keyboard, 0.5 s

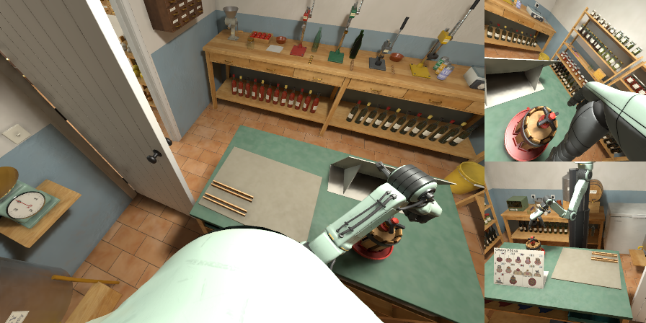R 526 619 239, 2 100 -6, 100 -2 7, 82, tips 20 -13 148, 20 124 149, 8 53 89, -13 49 80. Base. Camera 944, 0 80 60, 100 0 0

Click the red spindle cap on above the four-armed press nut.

esc
